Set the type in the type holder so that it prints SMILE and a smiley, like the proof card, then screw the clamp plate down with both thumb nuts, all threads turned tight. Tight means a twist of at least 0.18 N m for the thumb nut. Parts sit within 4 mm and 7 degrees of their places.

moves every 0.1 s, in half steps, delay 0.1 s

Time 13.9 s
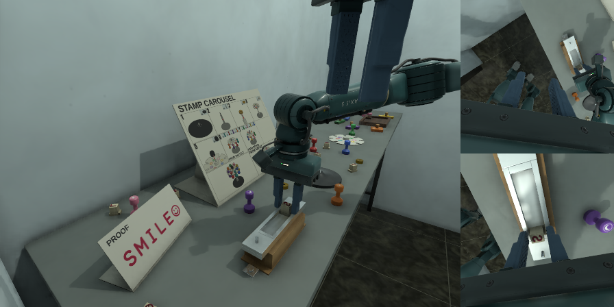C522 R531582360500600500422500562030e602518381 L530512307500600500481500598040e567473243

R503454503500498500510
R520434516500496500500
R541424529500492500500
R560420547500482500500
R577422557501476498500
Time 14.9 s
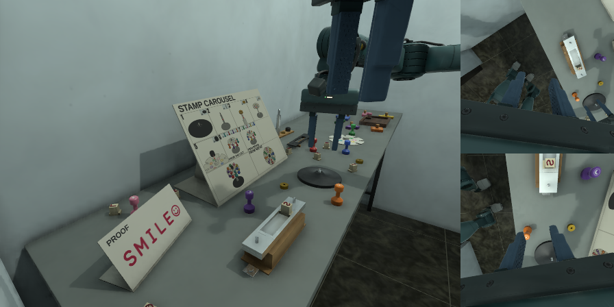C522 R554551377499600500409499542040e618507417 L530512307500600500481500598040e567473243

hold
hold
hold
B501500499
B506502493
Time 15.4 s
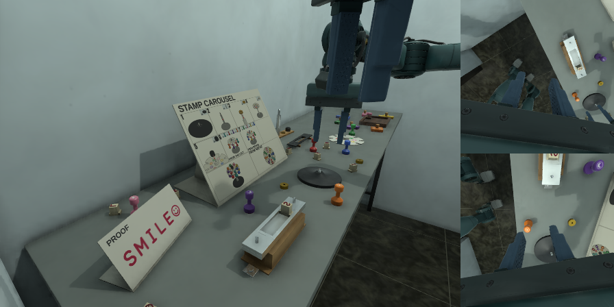C522 R557549379500600500409500541040e620506419 L530512307500600500481500598040e567473243

B516506481
B527510466
B538514453
B547516443
B553518435
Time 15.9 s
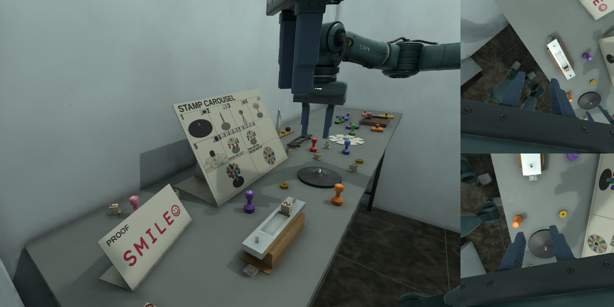C522 R552549392500600500414500551040e619506423 L517512323500600500493499600040e549473253

B557518430
B560519427
B559519428
B557518430
B552517436
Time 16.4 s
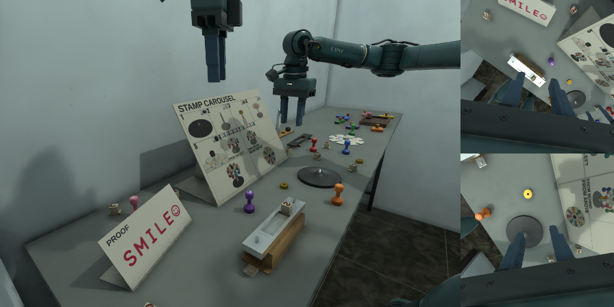C522 R545549424500600500431500572040e618506435 L493512367500600500520500598040e507473289

B544515445
B536512455
B525508469
B513505483
hold
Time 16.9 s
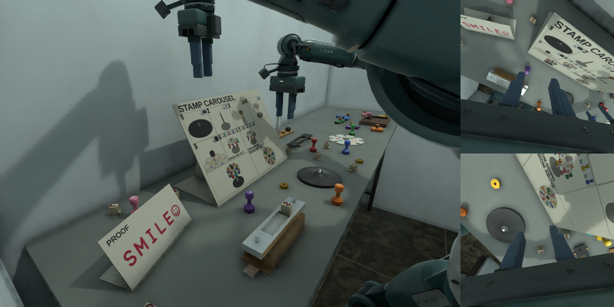C522 R546550445500600500444500583040e620506444 L485513398500600500536500593040e483473323

hold
hold
hold
hold
hold
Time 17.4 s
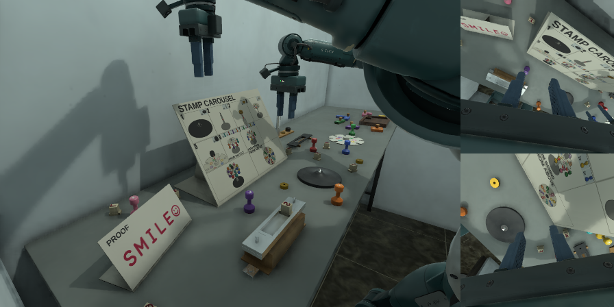C522 R546549445500600500444500583040e620506444 L485512398500600500537500593040e482473324

hold
L489516490503506499500
L476538479505512498500
L455562465508520496500
L439578457511528493500
L429588454512530491500
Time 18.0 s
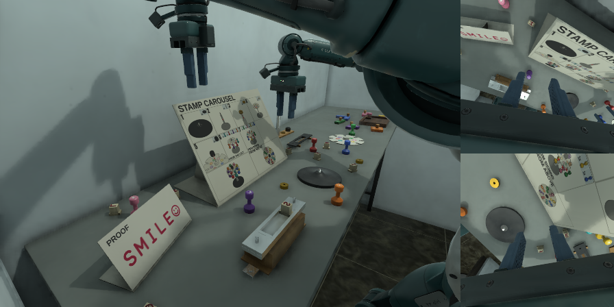C522 R546549445500600500444500583040e620506444 L480520393502600504545496589040e478478317

L422592457511524493500
L420594476510516495500
L422598493508510494500
L440606508509508493500e497544509
L460616518509506493500e500548519
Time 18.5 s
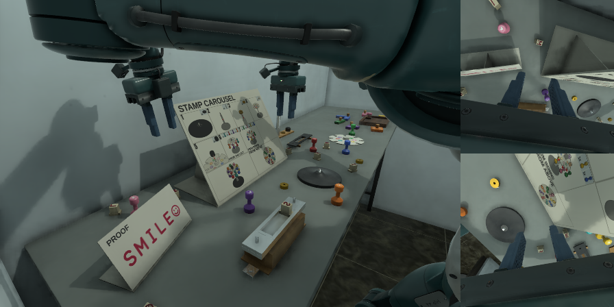C522 R546549445500600500444500583040e620506444 L459545385510599513561484578040e473493306

L482616521508506494500e503548522
L500604523508506494500
L508574520506504496500
L508542513
L507528509502500501500
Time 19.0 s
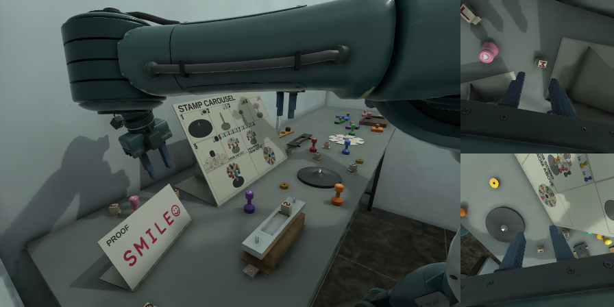C522 R546549445500600500444500583040e620507444 L454573390517597519564475573040e473505312

L504520506
L501512503
hold
hold
L504516508
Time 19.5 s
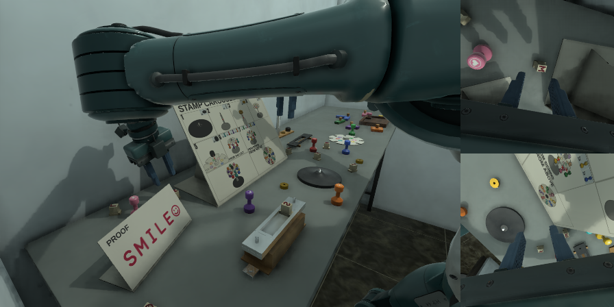C522 R546549445500600500444500583040e620507444 L455578391517597519564474573040e474508313

L507536515
L512550519
L514552520
L512544515
L507534509
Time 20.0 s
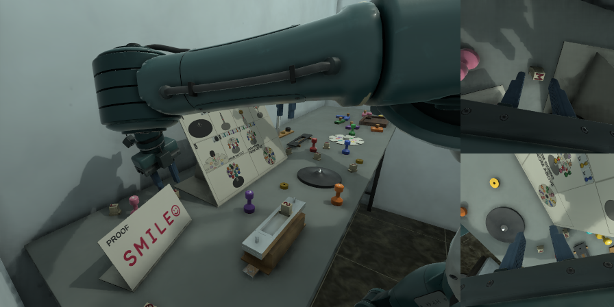C522 R546549445500600500444500583040e620507444 L458587395517597519564474573040e475512318

L502526505
L503520503
hold
hold
L500500500500500500468
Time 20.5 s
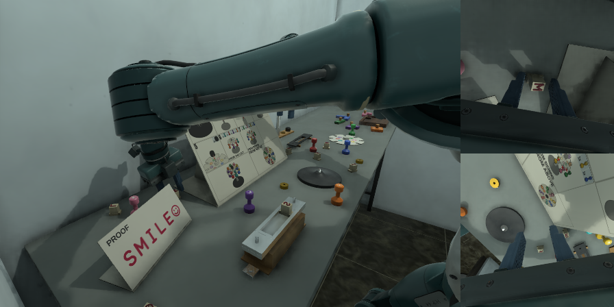C522 R546549445500600500444500583040e620507444 L459594396517597519564474573040e477516320

hold
hold
hold
hold
hold
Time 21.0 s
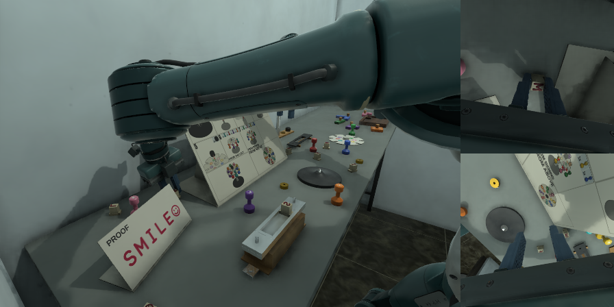C522 R546549445500600500444500583040e620506444 L458593396517597519564474573021e477516320

hold
hold
L499486497
L492462493
L477432481499494502500
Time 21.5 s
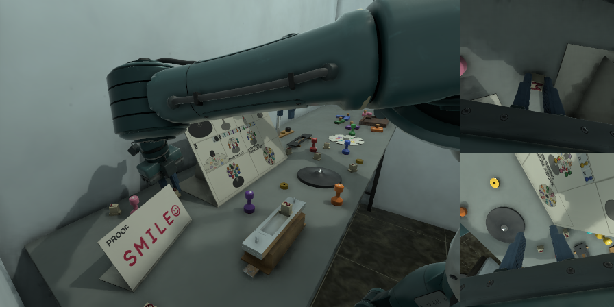C522 R546549445500600500444500583040e620507444 L459592396517597519564474573019e476515320

L470410470494488504500
L470394464492482506500e486436467
L482388466489476507500e489436464
L514388467487472508500e494438464
L553402470485472507500
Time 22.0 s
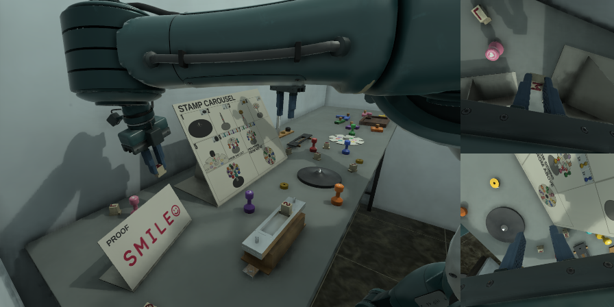C522 R546549445500600500444500583040e620506444 L452567389510598516554481582019e473501311

L591434482487476506500
L617472495488478504500
L627496501489480502500
L630510498489482502500
L632514488491476501500
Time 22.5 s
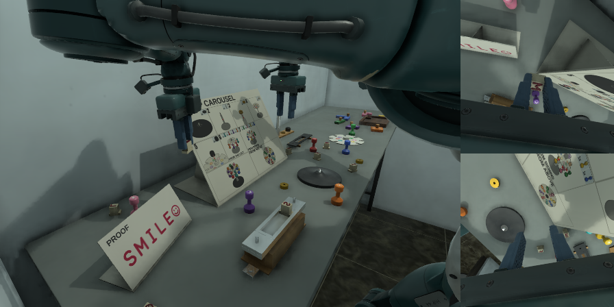C522 R546549445500600500444500583040e620506444 L476552384502600506535494593019e473492306

L628512474491468501500e505486523
L622508454494448500500
L613506438498430499500
L602508422501418498500
L590514413501412498500
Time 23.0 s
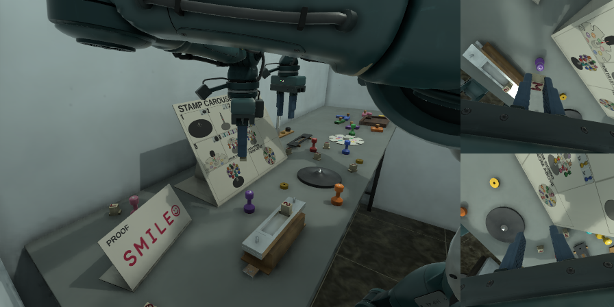C522 R546549445500600500444500583040e620506444 L510555375499600500495500600019e474489310

L575532421499412497500e498506489
L561548437499418497500
L541554462499434497500
L521552484501456498500
L506542494501476498500
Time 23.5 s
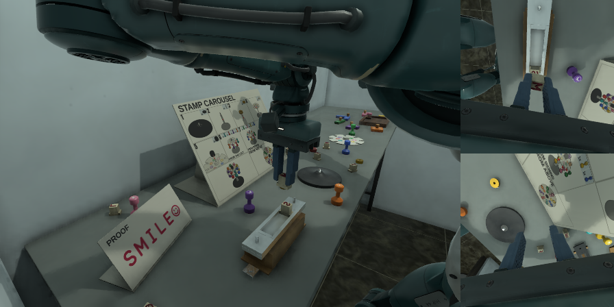C522 R546549445500600500444500583040e620506444 L528564357499600500428500570019e473493308

L501528498500492500500
L500520500
L500518500
L500512500
hold
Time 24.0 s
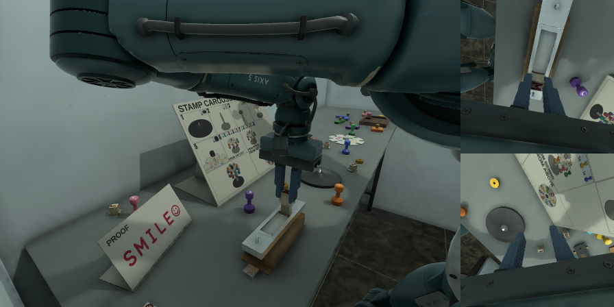C522 R546549445500600500444500583040e620506444 L529572356500600500421500562019e473498310

hold
L494502498
L489506496
L491512495
L496516499
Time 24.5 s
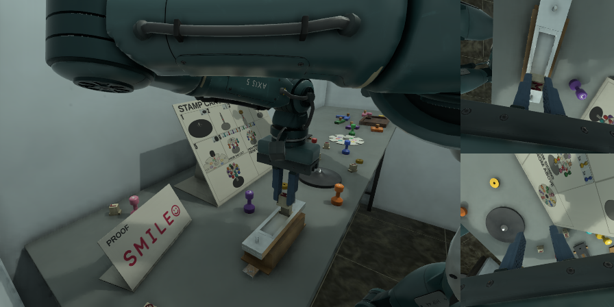C522 R546549445500600500444500583040e620506444 L528574356500600500421500562019e473498308

L500516500
L502516501
L500514500e501502504
L500510500e501498504
L500508500
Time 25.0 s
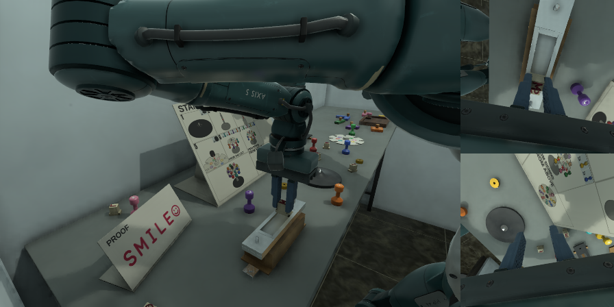C522 R546549445500600500444500583040e620506444 L527578355500600500421500562019e473500309

L500508500
L500508500
L500508500
L502510501
L502510501
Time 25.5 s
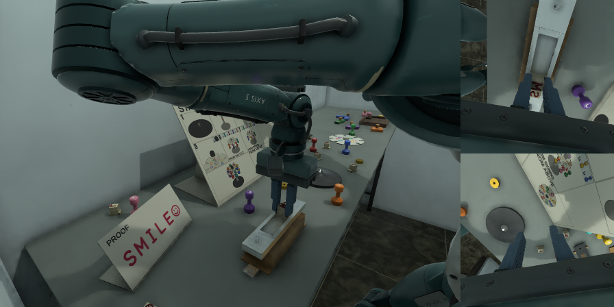C522 R546549445500600500444500583040e620507444 L527580356500600500421500562019e473501309

L502508501
L503506503
hold
L502504501
hold
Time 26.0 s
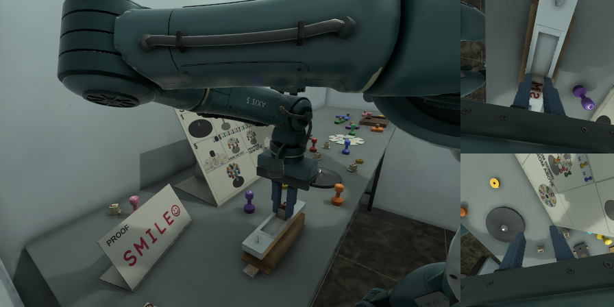C522 R546549445500600500444500583040e620506444 L528582356500600500422500562019e473502311

hold
L500500500
hold
hold
hold
L500500500500500500515
L500500500500500500511
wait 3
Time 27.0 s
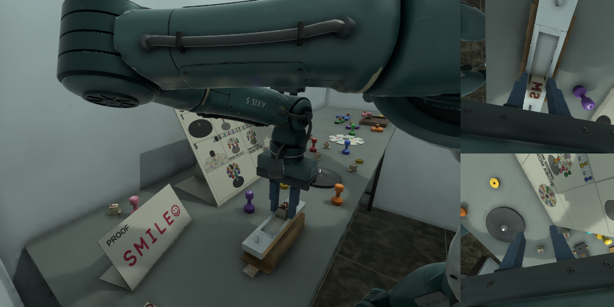C522 R546549445500600500444500583040e620507444 L528582356500600500421500562030e473502310

hold
R518508496500488500500 L500480500500498500510
R541516491500476500500 L498458506500496500500
R570526487500460500500 L481438525500484500500
R593532484500444500500 L456430546500470500500
R608538483498436499500 L428434559500452500500
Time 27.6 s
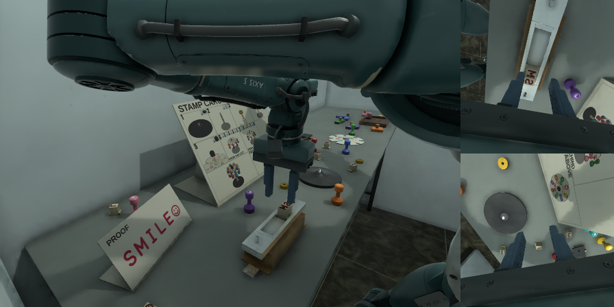C522 R557553442500600500427499568040e629508446 L525571360500600500416500555040e473498309

R612538483498432499500 L406446560498438499500e500472483
R616540484498426499500 L391458561500436500500e501478490
R614540483501422498500 L383468560500442500500e501486496
R606542483501418498500 L379476553500446500500
R599542484498418499500 L374478549499444502500
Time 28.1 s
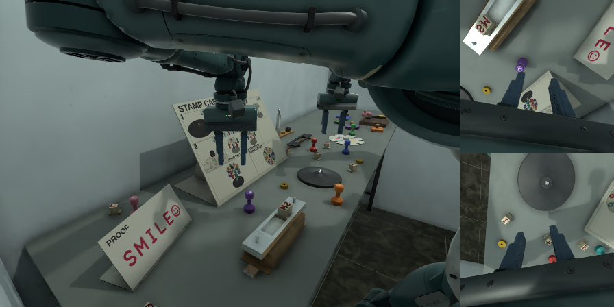C522 R588564438500600500400500506040e660511444 L497559376501600500400501504040e473491305

R588544487498440499500 L378484537499440502500
R576548489499464497500 L383488524497432501500
R546540495501482498500 L402494507496420501500
R520528499500490500500 L419498495494410498500
R504522499 L426502488493406495500e502498507
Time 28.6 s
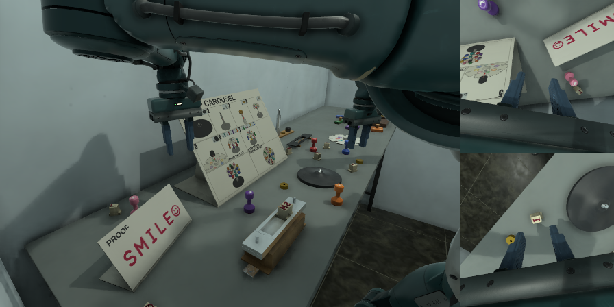C522 R606575435500600500406500466040e680510435 L467555382502600498419501441040e473492309

R499518502 L431502486493406495500
L432504482496404494500
L433508478498404493500
L434510476498406493500
L438510478500406494500
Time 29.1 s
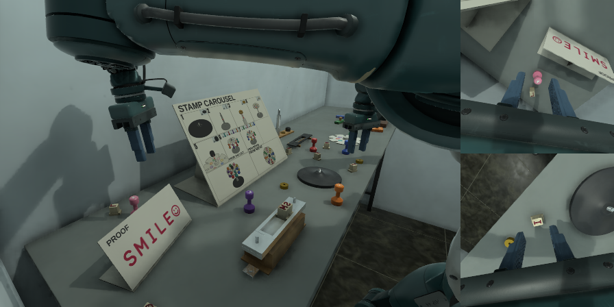C522 R606578435500600500406500465040e681511435 L448556377511599500496500400040e473493310

L443512482503406492500
L446516485503406492500
L451522489505404493500
L456526493506404496500e497504484
L457536495506406496500
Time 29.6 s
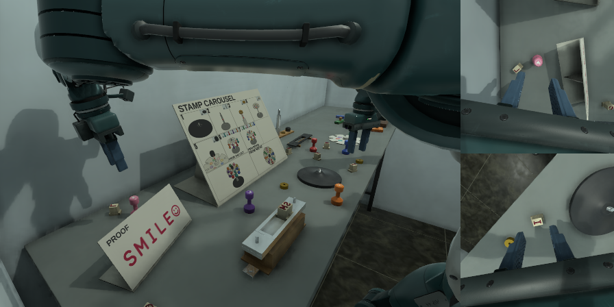C522 R606578435500600500406500465040e681511435 L434561373513598514576500435040e473497307

L456544499507408498500
R500502500 L464552504507414498500
L476552508506422500500
L487542508504444499500
L494528506504470501500
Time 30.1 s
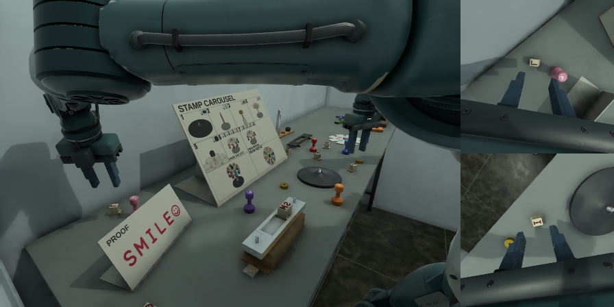C522 R606578435500600500406500465040e681511435 L425573374498597525600500509040e472501305

L496522505502488501500
L499520504
L499514504
hold
hold
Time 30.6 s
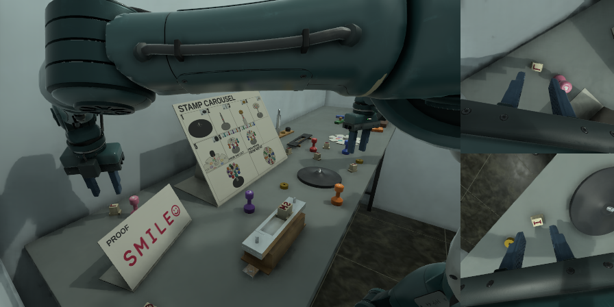C522 R606578435500600500406500465040e681511435 L424579375496597526598499517040e473503306

hold
R501516498
R501534496500498500492
R501546496
R501550498
R501544498
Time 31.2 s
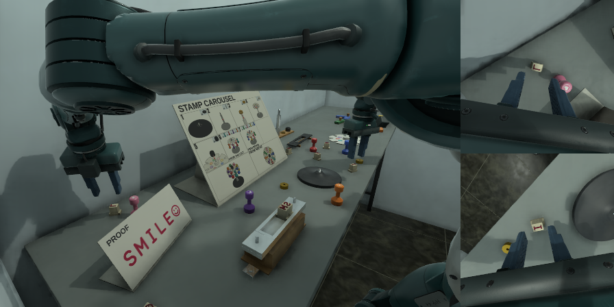C522 R607584435500600500407500464032e680513435 L424578375496597526599499517040e473503306

R500532500
R500524500
R500518500
hold
R500502500
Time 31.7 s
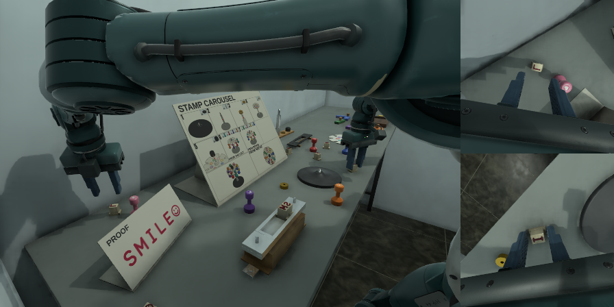C522 R607593435500600500407500464032e679517435 L424578375496597526599499517040e473503306

R500500500500500500476
hold
hold
hold
hold
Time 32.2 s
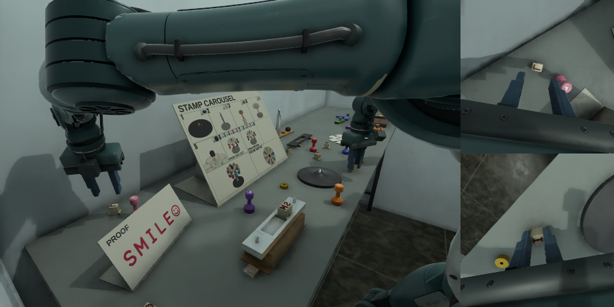C522 R607594435500600500407500464020e679517435 L424578375496597526599499517040e473503306

hold
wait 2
R501480498
R499456497500502500500
R493428491500510500500
R481410481500520500500e490474509
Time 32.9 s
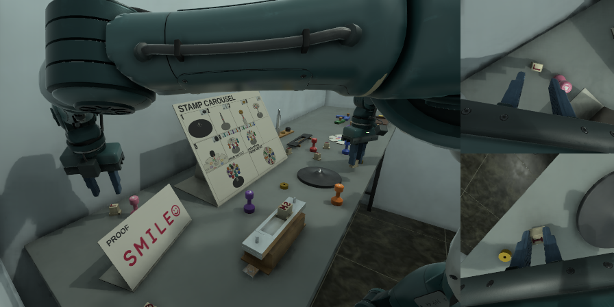C522 R606587434500600500406500466019e679515435 L424578375496597526599499517040e473503306

R461408461501528498500
R441420441499532497500
R423442424498536499500 L500500500
R416464415500534500500
R411480409500532500500
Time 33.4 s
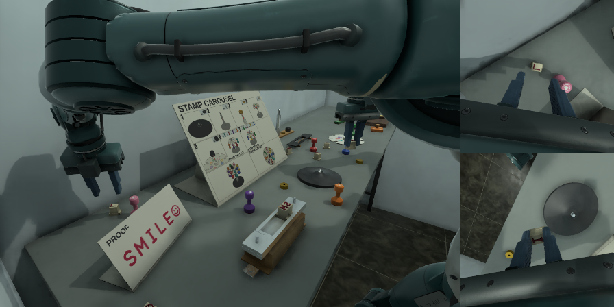C522 R592567419500600500400500493019e666513442 L424578375496597526599499517040e473503306

R408490408499530502500
R406496407499528502500e351520500
R410500408500526500500e353516484
R410500408500526500500e358516469
R408500408499528502500e364514454
